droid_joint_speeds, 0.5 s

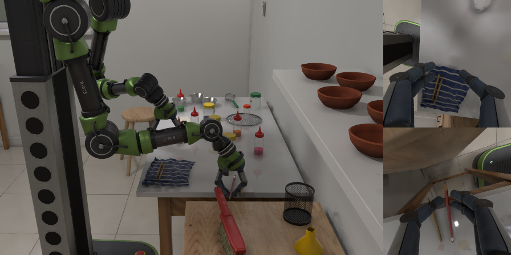R joints -11 3 95 -15 -61 -156, 548 -152 16, 0 0 -100, -99 16 0, 14, tips 0 -16 145, 12 15 147, -12 15 147. L joints -35 -32 136 -27 -75 -136, 292 131 86, 0 0 -100, 99 16 0, 44, tips 0 31 145, 12 -30 146, -12 -30 146. Torso joints 618. Base. Camera 507 -1347 728, -7 93 -37, 100 7 -1

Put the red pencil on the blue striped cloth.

[0.00, -0.01, 0.00, 0.00, 0.01, 0.00, 0.89, 0.000, 0.000, 0.000, 0.000, 0.000, 0.000, 0.000, 0.000, 0.000, 0.00, 0.00, 0.00, 0.00, 0.00, 0.00, 0.65, 0.000, 0.000, 0.000, 0.000, 0.000, 0.000, 0.000, 0.000, 0.000, 0.000, 0.000, 0.000, 0.000]
